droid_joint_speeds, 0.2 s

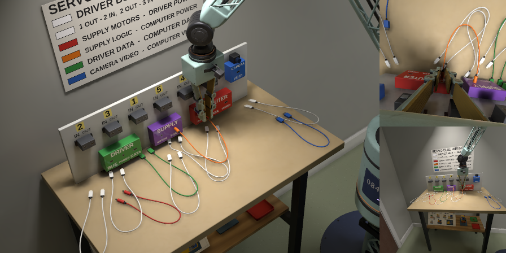R joints 46 27 113 -2 38 46, 495 -491 76, 0 -3 -100, 100 0 0, 17. Torso joints 61. Base. Camera 1313 685 1198, -41 -65 -64, -81 59 -8

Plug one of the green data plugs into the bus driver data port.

[-0.02, -0.05, 0.00, 0.00, 0.04, 0.02, 0.90, 0.000, 0.000, 0.000, 0.00]
